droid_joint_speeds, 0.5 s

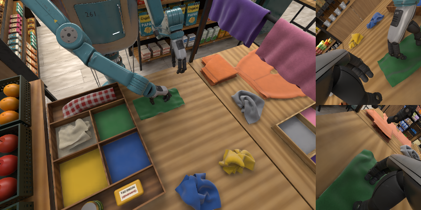R joints 72 -15 -79 25 97 -53 -63, 527 131 768, 0 1 -100, 0 100 1, 50, tips 15 14 124, 21 79 125, 4 79 125. L joints 11 17 0 134 14 -95 12, 442 265 871, 5 0 -100, -100 0 -5, 36, tips 15 -21 124, 21 -72 125, 4 -72 125. Torso joints 275. Base. Camera 889 -71 1379, -47 26 -85, 42 91 4

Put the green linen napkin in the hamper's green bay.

[-0.01, -0.04, 0.02, -0.08, 0.01, 0.00, -0.06, 0.48, 0.000, 0.000, 0.000, 0.000, 0.000, 0.000, 0.000, 0.000, 0.000, 0.00, 0.00, 0.00, 0.00, 0.00, 0.00, 0.00, 0.63, 0.000, 0.000, 0.000, 0.000, 0.000, 0.000, 0.000, 0.000, 0.000, 0.000, 0.000, 0.000, 0.000]
